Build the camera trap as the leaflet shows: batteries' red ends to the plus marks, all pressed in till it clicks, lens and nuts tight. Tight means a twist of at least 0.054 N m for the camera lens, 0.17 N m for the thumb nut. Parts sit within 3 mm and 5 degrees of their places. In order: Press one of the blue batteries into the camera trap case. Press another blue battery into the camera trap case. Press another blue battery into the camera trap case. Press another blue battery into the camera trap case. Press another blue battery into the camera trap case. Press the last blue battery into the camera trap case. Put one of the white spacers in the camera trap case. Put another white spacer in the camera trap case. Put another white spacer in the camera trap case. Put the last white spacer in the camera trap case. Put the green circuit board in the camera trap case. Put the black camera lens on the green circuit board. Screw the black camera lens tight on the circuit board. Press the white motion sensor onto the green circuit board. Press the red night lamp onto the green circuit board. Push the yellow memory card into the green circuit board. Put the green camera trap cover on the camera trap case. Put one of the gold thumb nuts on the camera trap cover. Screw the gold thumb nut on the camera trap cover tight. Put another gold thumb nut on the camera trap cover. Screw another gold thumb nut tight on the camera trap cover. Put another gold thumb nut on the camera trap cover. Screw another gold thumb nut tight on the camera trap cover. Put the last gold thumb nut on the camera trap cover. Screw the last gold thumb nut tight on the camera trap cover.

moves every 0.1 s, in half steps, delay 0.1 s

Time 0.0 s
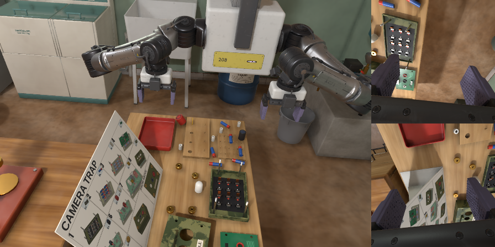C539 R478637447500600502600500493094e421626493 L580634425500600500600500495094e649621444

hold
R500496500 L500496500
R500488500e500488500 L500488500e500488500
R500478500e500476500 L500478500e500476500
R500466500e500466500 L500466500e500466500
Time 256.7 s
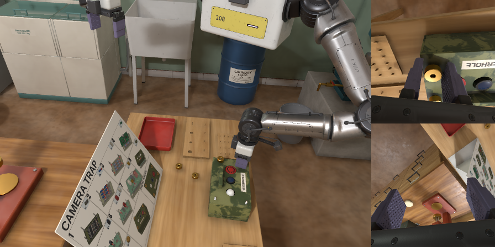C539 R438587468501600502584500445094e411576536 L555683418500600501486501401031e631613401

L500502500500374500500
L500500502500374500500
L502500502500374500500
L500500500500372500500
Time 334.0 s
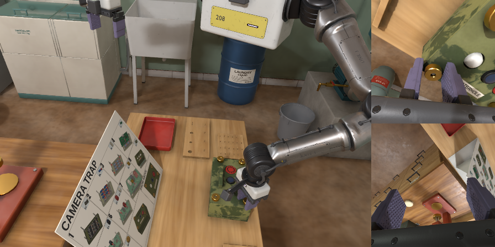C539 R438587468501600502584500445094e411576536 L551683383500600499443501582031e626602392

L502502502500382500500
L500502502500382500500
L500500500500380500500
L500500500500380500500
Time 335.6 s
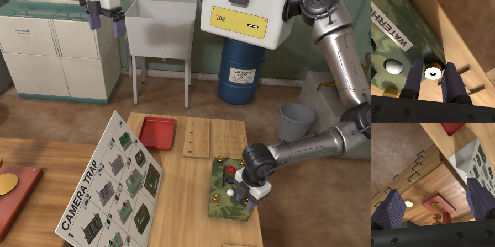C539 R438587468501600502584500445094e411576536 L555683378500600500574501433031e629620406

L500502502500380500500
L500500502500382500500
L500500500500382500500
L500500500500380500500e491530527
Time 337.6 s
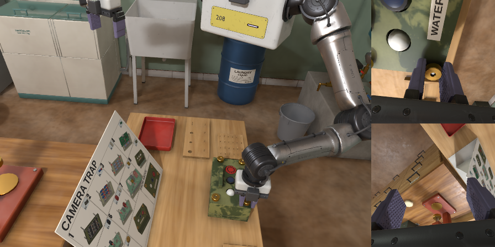C539 R438587468501600502584500445094e411576536 L556683379500600500593500463024e629621407

L500500500500624500500
L500500500500626500500e501468474
L500500500500626500500
L500502500500626500500
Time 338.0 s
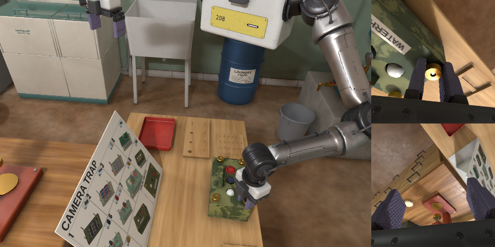C539 R438587468501600502584500445094e411576536 L554683377500600500530500405024e629615402

L498502500500624500500
L498502500500624500500
L498502500500626500500
L498502500500626500500
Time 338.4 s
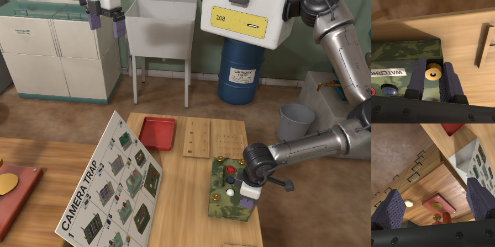C539 R438587468501600502584500445094e411576536 L551683378500600500445500416024e629611398

L498502500500626500500
L498502500500626500500e492474481
L498502498500622500500
L498500498500608500500
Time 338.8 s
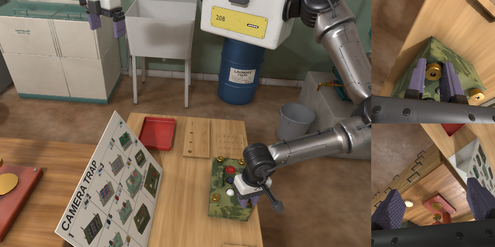C539 R438588468501600502584500445094e411576536 L550683380501600500401501490023e627606395

L498500498500590500500
L498500498500584502500
L500500500500578502500
L500500502500552500500
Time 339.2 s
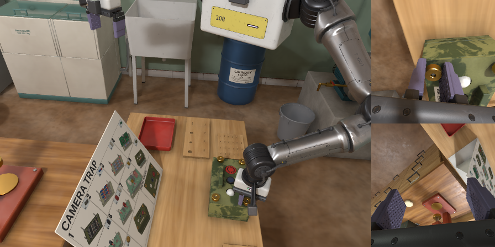C539 R438587468501600502584500445094e411576536 L550683382500600500413500550025e627603393

hold
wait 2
L500500500500502500515
L500500500500500500509
hold
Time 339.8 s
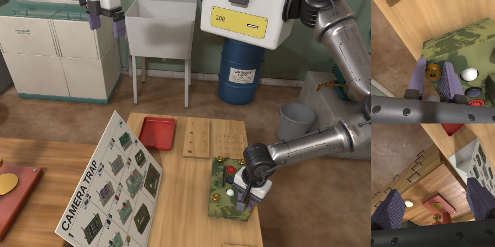C539 R438587468501600502584500445094e411576536 L550683382500600500422500563024e626603393

hold
hold
hold
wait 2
L498468500
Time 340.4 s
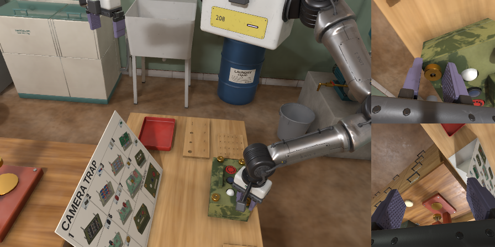C539 R438587468501600502584500445094e411576536 L550683382500600500422500563033e626603393

L498436502500500500537
L496416514
L491418537
L479434576
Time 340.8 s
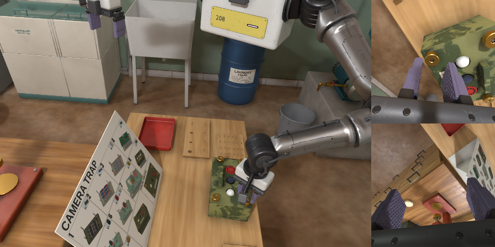C539 R438587468501600502584500445094e411576536 L550670384500600500422500563033e630597391

L469452603
L470468619
L476470620e468514496
L478470618
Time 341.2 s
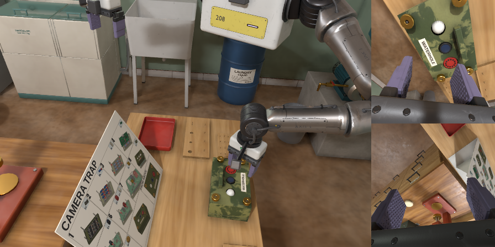C539 R438587468501600502584500445094e411576536 L545661405500600500422500563069e626599391

L476466614
L479472594
L483478573
L491488541
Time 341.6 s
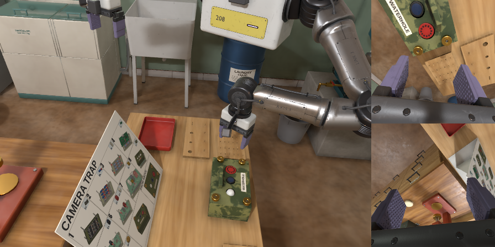C539 R438587468501600502584500445094e411576536 L540654426500600500422500563070e616603390

L496496520
L499500508
L499500506
hold
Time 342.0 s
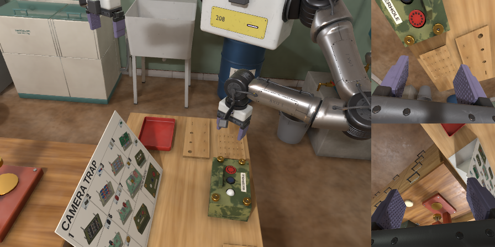C539 R438587468501600502584500445094e411576536 L540653431500600500422500563070e614604391

hold
hold
hold
hold
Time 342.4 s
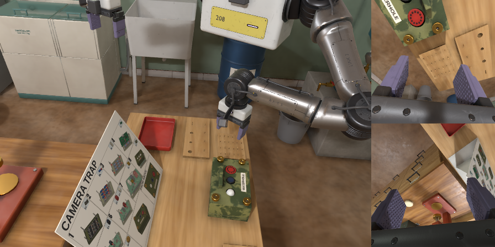C539 R438587468501600502584500445094e411576536 L540653431500600500422500563070e614604391

hold
hold
hold
hold
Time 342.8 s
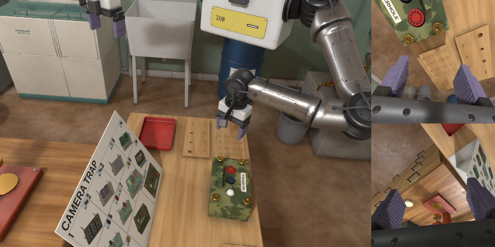C539 R438587468501600502584500445094e411576536 L540653431500600500422500563070e614604391

done
